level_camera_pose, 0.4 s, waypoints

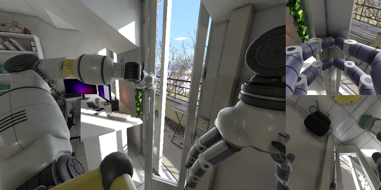R 258 315 212, 0 100 0, -95 0 31, 202, tips 29 -117 235, 29 116 235, -29 116 235, -29 -116 235. L 50 152 840, 30 35 89, 95 1 -32, 0, tips 29 13 232, 29 -9 231, -29 -11 233, -29 11 233. Camera 1493, 0 27 96, 100 0 0
R565579303500600500405500531202t500500500i500500500m500500500r500500500 L512538460530535589595501468000t500500500i500500500m500500500r500500500

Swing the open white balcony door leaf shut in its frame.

L520538480549534580585500448000t500496499i500506498m500508497r500492497
